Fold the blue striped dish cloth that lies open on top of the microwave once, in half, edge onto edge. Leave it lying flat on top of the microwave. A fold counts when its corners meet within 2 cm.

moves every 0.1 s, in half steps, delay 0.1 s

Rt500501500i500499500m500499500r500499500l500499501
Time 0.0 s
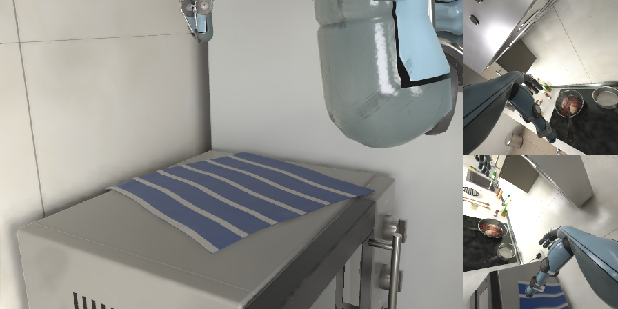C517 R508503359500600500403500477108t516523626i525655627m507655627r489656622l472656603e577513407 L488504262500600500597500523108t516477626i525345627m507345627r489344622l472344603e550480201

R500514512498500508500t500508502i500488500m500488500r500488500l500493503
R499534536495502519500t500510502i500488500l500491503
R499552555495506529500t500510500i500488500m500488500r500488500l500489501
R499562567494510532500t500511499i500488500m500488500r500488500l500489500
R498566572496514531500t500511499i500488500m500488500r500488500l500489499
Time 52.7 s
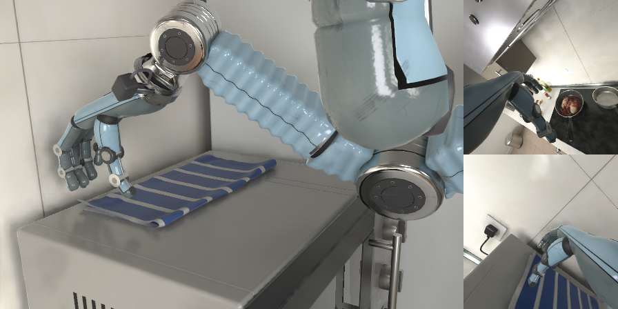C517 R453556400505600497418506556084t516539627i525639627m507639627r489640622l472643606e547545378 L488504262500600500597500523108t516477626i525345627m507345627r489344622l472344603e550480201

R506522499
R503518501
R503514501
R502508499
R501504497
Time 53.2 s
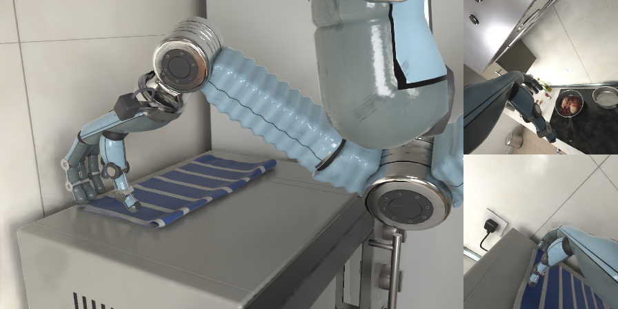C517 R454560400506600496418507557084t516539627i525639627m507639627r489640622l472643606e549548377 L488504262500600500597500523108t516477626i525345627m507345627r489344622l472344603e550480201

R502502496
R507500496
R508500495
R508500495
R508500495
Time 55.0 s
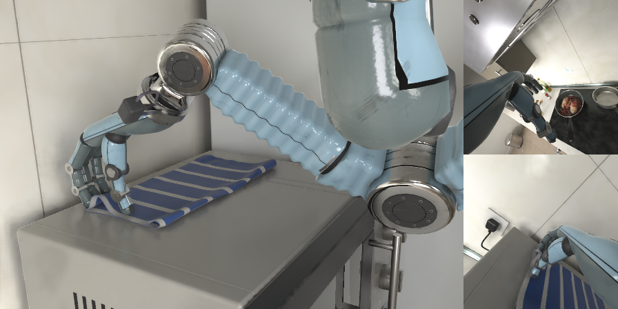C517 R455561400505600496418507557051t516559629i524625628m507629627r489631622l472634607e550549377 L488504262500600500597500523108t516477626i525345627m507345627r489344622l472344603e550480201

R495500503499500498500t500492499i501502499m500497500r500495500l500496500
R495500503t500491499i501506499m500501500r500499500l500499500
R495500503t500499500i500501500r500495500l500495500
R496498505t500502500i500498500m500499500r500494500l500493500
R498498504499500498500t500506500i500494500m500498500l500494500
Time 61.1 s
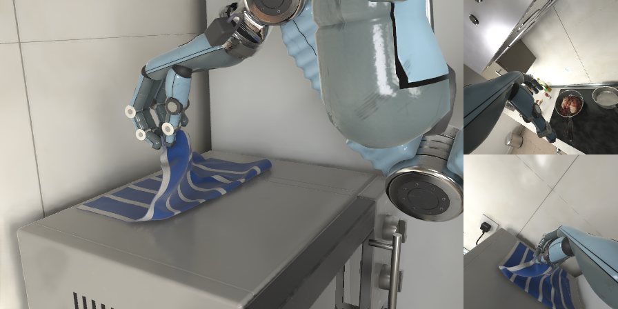C517 R479540400499600500418499557000t516586624i526598627m507599626r489593622l472596606e562551385 L488504262500600500597500523108t516477626i525345627m507345627r489344622l472344603e550480201

R532514487e525514506
R521512489
R513506494
hold
hold
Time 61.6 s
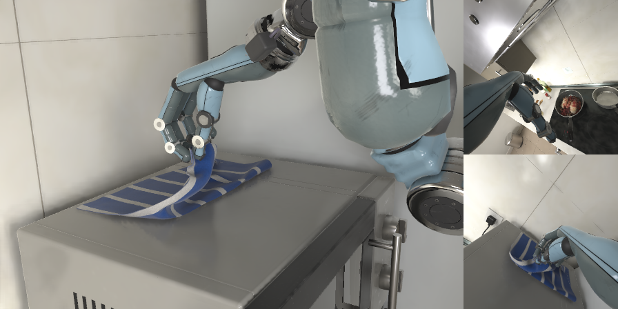C517 R486543397500600500418500557000t516586624i526598627m507599626r489593622l472596606e566553386 L488504262500600500597500523108t516477626i525345627m507345627r489344622l472344603e550480201

hold
hold
hold
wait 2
R508500490
R517500482
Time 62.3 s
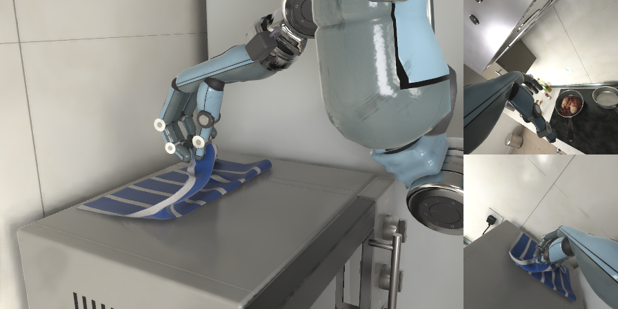C517 R486543397500600500418500557000t516586624i526598627m507599626r489593622l472596606e566554386 L488504262500600500597500523108t516477626i525345627m507345627r489344622l472344603e550480201

R516498483
R506496491
R489492505
R468490517
R443492526
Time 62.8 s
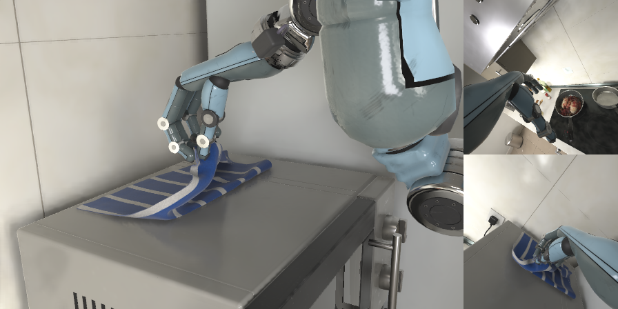C517 R486542396500600500418500557000t516586624i526598627m507599626r489593622l472596606e566554386 L488504262500600500597500523108t516477626i525345627m507345627r489344622l472344603e550480201

R425498527
R418512520501502502500
R420528512
R427544500501502502500
R439556493
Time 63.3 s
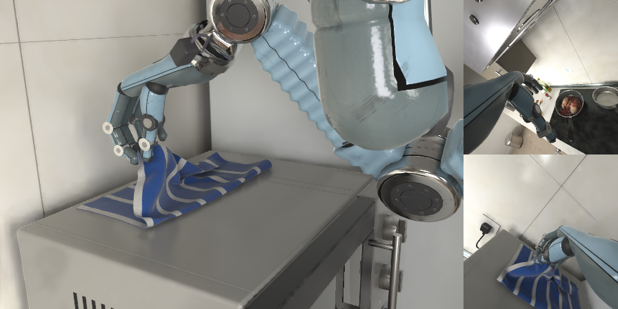C517 R464547401501600499419501558000t516586624i526598627m507599626r489593622l472596606e553548382 L488504262500600500597500523108t516477626i525345627m507345627r489344622l472344603e550480201

R456554490
R473548491
R487538494
R495528496
R501516497
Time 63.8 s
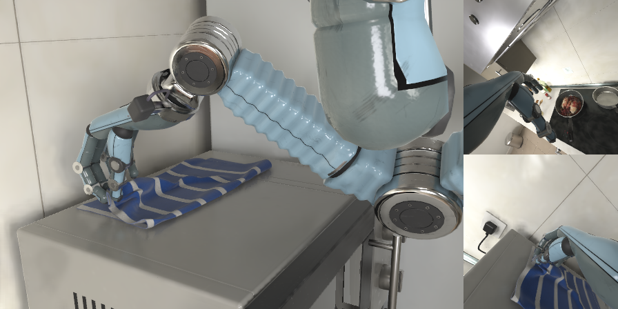C517 R456559399500600500419500558000t516586624i526598627m507599626r489593622l472596606e553551378 L488504262500600500597500523108t516477626i525345627m507345627r489344622l472344603e550480201

hold
hold
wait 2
Rt502510495i497491497m499496499r499503500l500503500
Rt501497500i499500499m499502500r499508501l500509500
Rt501489502i499507501m500506501r500512500l500511500
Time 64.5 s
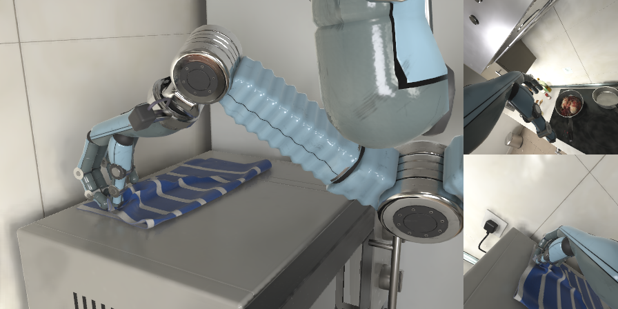C517 R457560399500600500419500558000t515585624i525598627m506599626r488597622l472599607e553552378 L488504262500600500597500523108t516477626i525345627m507345627r489344622l472344603e550480201

Rt501487503i500508501m500507501l500510500
Rt500487502i500508501
Rt499492503i500508500m500507500r500507500l500508500
R500498500t500492501i500508500m500508500r500508500l500508500
Rt500490501r500507500
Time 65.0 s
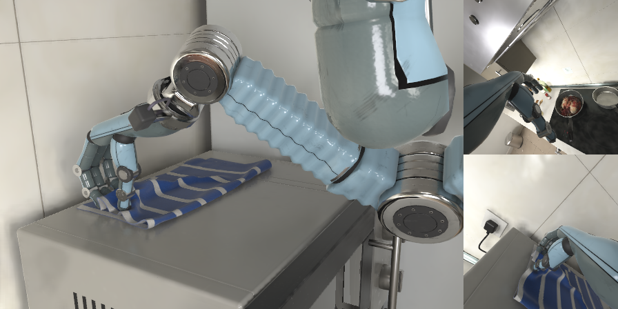C517 R457560399500600500419500558025t516569628i525610628m506610627r489610622l472614607e553552378 L488504262500600500597500523108t516477626i525345627m507345627r489344622l472344603e550480201

Rt500494499
R502498499t500500499
Rt500503499
Rt501503498
Rt500501499
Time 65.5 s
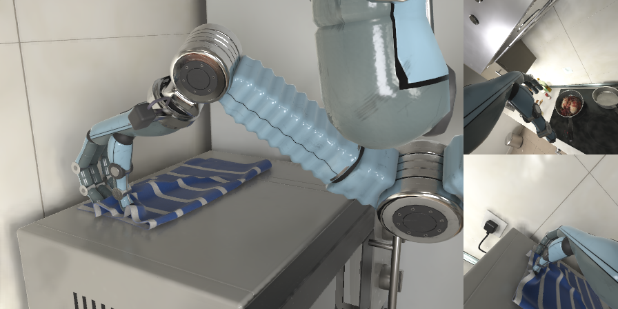C517 R457560399500600500419500558032t516565628i525613628m506613627r489614622l472616607e553552378 L488504262500600500597500523108t516477626i525345627m507345627r489344622l472344603e550480201

hold
hold
Ri500498500m500499500r500494500l500494500
Rt500502500i500497500m500498500
Rr500494500
R500496500l500498500
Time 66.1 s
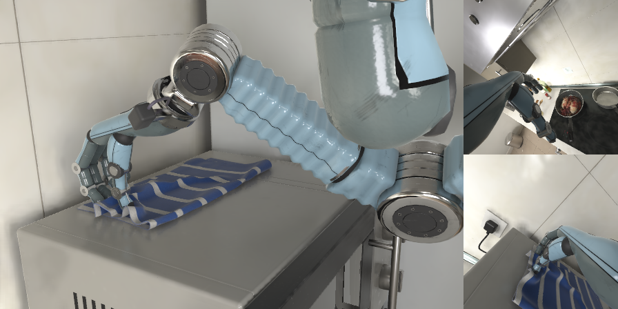C517 R457560399500600500419500558029t516566627i525611628m506612627r489609622l472611607e553552378 L488504262500600500597500523108t516477626i525345627m507345627r489344622l472344603e550480201

R500494500t500503499i500497499m500497499r500496500l500496500
R502492499t500498500i500503500m500502500r500507500l500507500
R502490499
R501480502i500504500
R505468508l500502499
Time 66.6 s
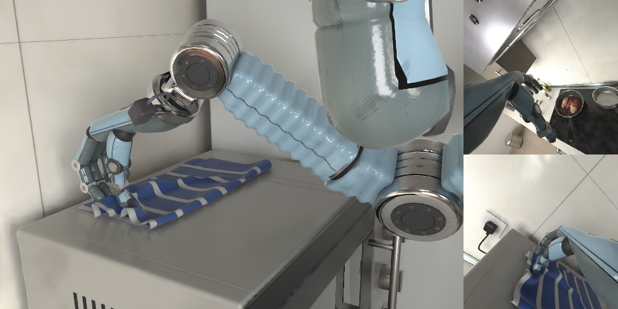C517 R457558399500600500419500558031t516565627i525613628m506613627r489613622l472616607e552551378 L488504262500600500597500523108t516477626i525345627m507345627r489344622l472344603e550480201

R516452530
R528444553
R536454574498500497500
R541474585497500495500
R542490587496500493500
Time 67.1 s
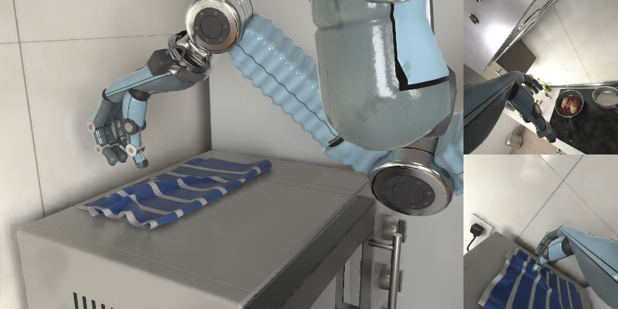C517 R463546412502600499419502558032t516565627i525613627m506613627r489614622l472617606e554543386 L488504262500600500597500523108t516477626i525345627m507345627r489344622l472344603e550480201

R542498587496500493500
R543506589496500493500
R542512587495500492500
R541520585495500492500
R540524583496500493500
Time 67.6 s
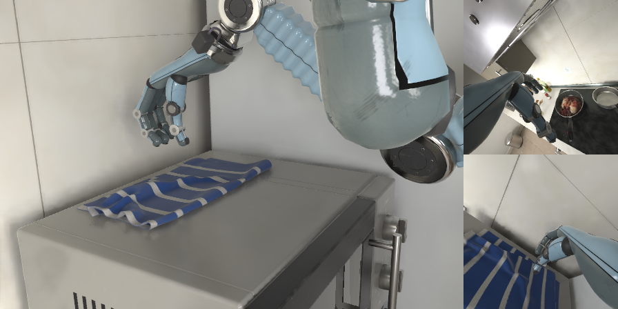C517 R474547434508599494419510557032t516565627i525613627m506613627r489614622l472617606e559538393 L488504262500600500597500523108t516477626i525345627m507345627r489344622l472344603e550480201

R533526569499500494500
R525524552499500494500
R518520536
R512512523501500497500
R507506512
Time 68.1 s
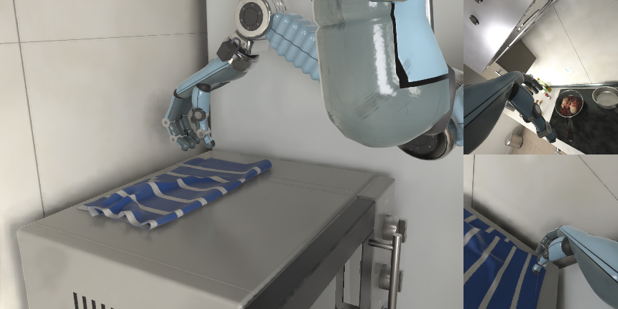C517 R482554451514599490419517556032t516565627i525613627m506613627r489614622l472617606e562532397 L488504262500600500597500523108t516477626i525345627m507345627r489344622l472344603e550480201

hold
hold
hold
R502510499
R502522499
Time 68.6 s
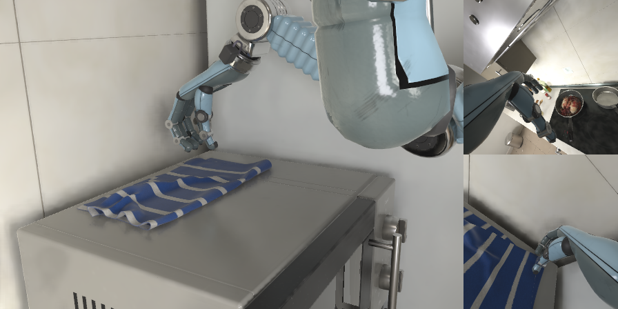C517 R483554453515598490419517556032t516565627i525613627m506613627r489614622l472617606e562532397 L488504262500600500597500523108t516477626i525345627m507345627r489344622l472344603e550480201

R502524499
R500520500
R500514500
R501508497
R502504499
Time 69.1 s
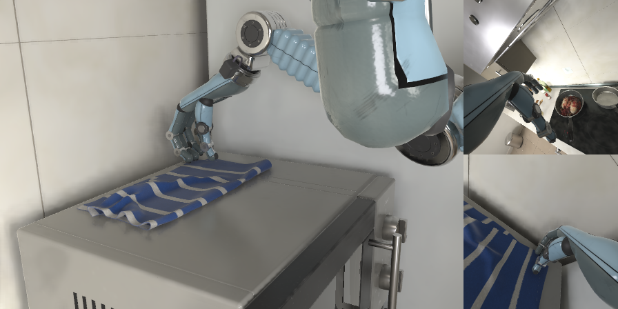C517 R483560453515598491419517556032t516565627i525613627m506613627r489614622l472617606e563535396 L488504262500600500597500523108t516477626i525345627m507345627r489344622l472344603e550480201

R503502501
R506500506
R509500511
R512500511
R514500510
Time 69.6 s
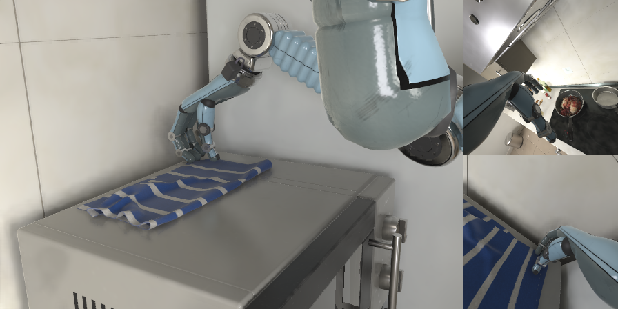C517 R484560454515598491419517556032t516565627i525613627m506613627r489614622l472617606e564534396 L488504262500600500597500523108t516477626i525345627m507345627r489344622l472344603e550480201

R509500506i500500501
R504498502
R502492499
R502486499
R507478496
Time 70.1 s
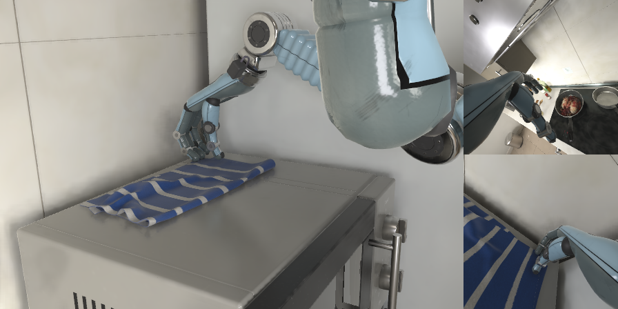C517 R485559456515598491419517556032t516565627i525613628m506613627r489614622l472617606e565534397 L488504262500600500597500523108t516477626i525345627m507345627r489344622l472344603e550480201

R517470489
R538470474
R558476461
R571488456
R571500456
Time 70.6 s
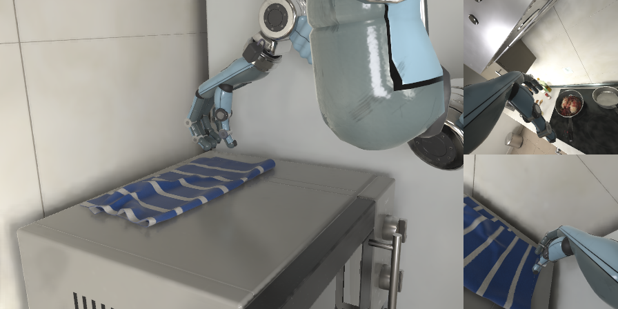C517 R495553450514599491419516557032t516565627i525613628m506613627r489614622l472617606e575541398 L488504262500600500597500523108t516477626i525345627m507345627r489344622l472344603e550480201

R561508462497500499500
R548512470
R533514477
R521512485
R512508493
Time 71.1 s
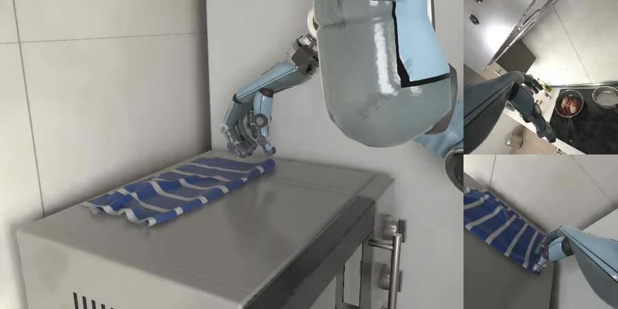C517 R508555442514599491419516557032t516565627i525613628m506613627r489614622l472617606e584549397 L488504262500600500597500523108t516477626i525345627m507345627r489344622l472344603e550480201

hold
hold
hold
R497496502502502499500t500494500i500506499m500506500r500506500l500506500
R493494507503504501500t500482501i500518499m500518500r500517500l500518500
